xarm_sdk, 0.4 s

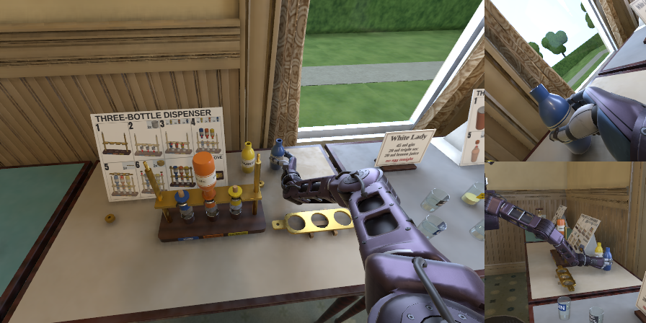R 646 -398 62, 94 26 -21, 27 -96 0, 45, tips 14 17 107, 21 75 108, 2 75 111, -8 34 55, -18 33 50. Base. Head -23 43. Camera 127 -35 617, 67 -28 -68, -39 -92 0
arm.set_servo_cartesian([645.6, -398.1, 62.4, -179.2, -78.2, 14.6])
arm.set_gripper_position(478)
arm.move_thumb(14.3, 17.5, 107.4)
arm.move_index(20.7, 75.5, 107.6)
arm.move_middle(1.6, 75.4, 110.6)
arm.move_ring(-8.0, 33.6, 55.4)
arm.move_little(-17.7, 32.8, 50.2)
base.move(0.0, 0.0, 0.0)
head.move(-22.8, 43.1)

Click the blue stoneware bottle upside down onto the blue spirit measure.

arm.set_servo_cartesian([645.3, -398.9, 71.0, -179.7, -78.0, 15.0])
arm.set_gripper_position(321)
arm.move_thumb(11.3, 52.3, 97.5)
arm.move_index(20.6, 59.4, 107.8)
arm.move_middle(1.3, 61.5, 109.6)
arm.move_ring(-8.0, 33.6, 55.5)
arm.move_little(-17.5, 32.8, 50.3)
base.move(0.0, 0.1, 0.0)
